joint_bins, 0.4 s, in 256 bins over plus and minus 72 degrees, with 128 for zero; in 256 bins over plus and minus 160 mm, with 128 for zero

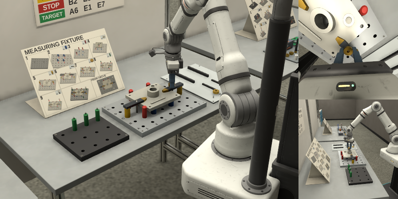R joints 33 31 107 0 42 109, 490 -283 92, 0 0 -100, 60 -80 0, 28. Torso joints 535. Camera -390 1185 949, 49 -72 -48, -83 -56 0

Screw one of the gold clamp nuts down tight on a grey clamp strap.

128 128 129 128 127 192 88 128
